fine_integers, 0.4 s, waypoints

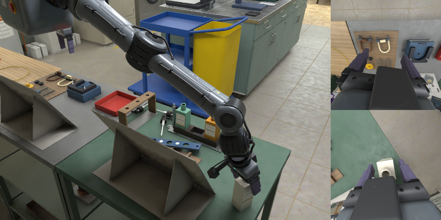R 217 -849 102, 37 -8 -93, -22 -98 0, 72. L 264 381 208, 0 0 -100, 0 -100 0, 94. Base. Camera -417 -1161 782, 58 62 -53, 73 -69 -1
21672,-84900,10194,30248,-3378,5973,7182,26385,38102,20801,-31412,0,-8,9400,0,0,0

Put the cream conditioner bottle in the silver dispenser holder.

21540,-84873,8534,30228,-3368,5889,3182,26351,38108,20793,-31417,-1,-1,9400,3,0,2
